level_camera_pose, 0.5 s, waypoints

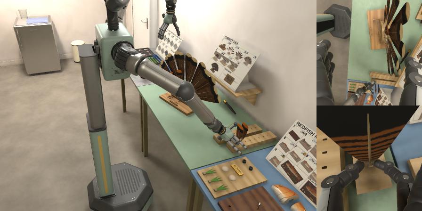R 511 1059 1230, 73 67 15, 23 -3 -97, 16, tips 0 -18 145, 23 99 132, 0 16 146, -23 103 129. L 89 557 1780, 0 100 0, 89 0 46, 126, tips 0 76 145, 23 -74 147, 0 -74 147, -23 -74 147. Base. Camera 1120, 1 54 84, 100 -1 0
R628765557573567515523497403016t500500500i500500500m500500500r500500500 L522639695500600500589500546126t500500500i500500500m500500500r500500500 B500500500

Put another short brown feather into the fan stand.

R628765557573567515523497403017i500504496m500501501 L522639695500600499589500546126
